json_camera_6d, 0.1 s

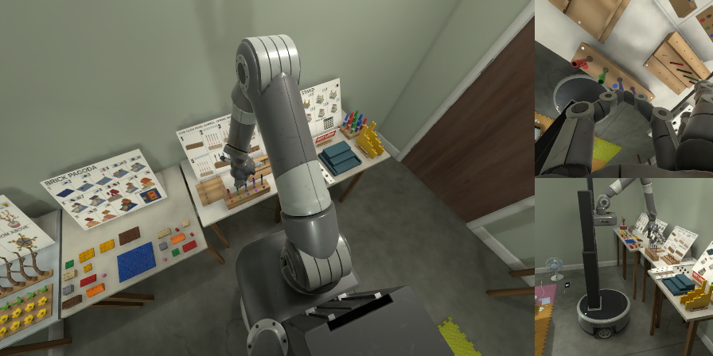R -112 9 1002, -1 43 90, 47 -79 38, 0, tips 0 -11 176, 30 116 164, 0 5 177, -30 116 164. Base. Head -20 58. Camera 1802, 0 -53 -85
{"arm": {"position": [-0.112, 0.009, 1.002], "rotation": [-0.882, -0.428, 0.197, 0.471, -0.794, 0.383], "gripper": 0.000, "thumb": [0.000, -0.011, 0.176], "index": [0.030, 0.116, 0.164], "middle": [0.000, 0.005, 0.177], "ring": [-0.030, 0.116, 0.164]}, "base": [0.000, 0.000, 0.000], "head": [-0.347, 1.013]}

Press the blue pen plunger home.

{"arm": {"position": [-0.110, 0.016, 1.010], "rotation": [-0.882, -0.426, 0.202, 0.472, -0.792, 0.387], "gripper": 0.000, "thumb": [0.000, -0.007, 0.174], "index": [0.030, 0.116, 0.164], "middle": [0.000, -0.001, 0.176], "ring": [-0.030, 0.115, 0.164]}, "base": [0.000, 0.000, 0.000], "head": [-0.347, 1.013]}
